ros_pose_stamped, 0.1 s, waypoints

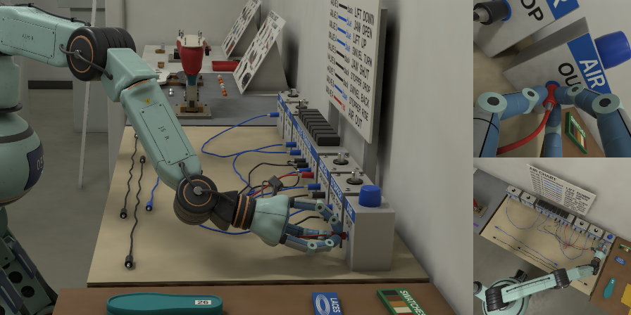R 664 -481 833, 97 -7 -23, 6 -85 52, 7, tips 0 -14 146, 9 5 145, -8 6 144. Base. Camera 401 -1763 1344, 7 96 -28, 100 -6 2
pose: {position: {x: 0.6636, y: -0.4810, z: 0.8331}, orientation: {x: 0.762, y: 0.190, z: 0.588, w: 0.194}}
gripper: {position: 0.0073}
thumb: {thumb_x: 0.0000, thumb_y: -0.0140, thumb_z: 0.1456}
index: {index_x: 0.0094, index_y: 0.0049, index_z: 0.1445}
middle: {middle_x: -0.0083, middle_y: 0.0061, middle_z: 0.1438}
base: {forward: 0.0000, left: 0.0000, turn_left: 0.000}

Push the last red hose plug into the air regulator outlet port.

pose: {position: {x: 0.6710, y: -0.4798, z: 0.8330}, orientation: {x: 0.764, y: 0.188, z: 0.586, w: 0.194}}
gripper: {position: 0.0091}
thumb: {thumb_x: 0.0000, thumb_y: 0.0062, thumb_z: 0.1343}
index: {index_x: -0.0135, index_y: -0.0076, index_z: 0.1274}
middle: {middle_x: 0.0122, middle_y: -0.0074, middle_z: 0.1284}
base: {forward: 0.0004, left: -0.0006, turn_left: 0.000}
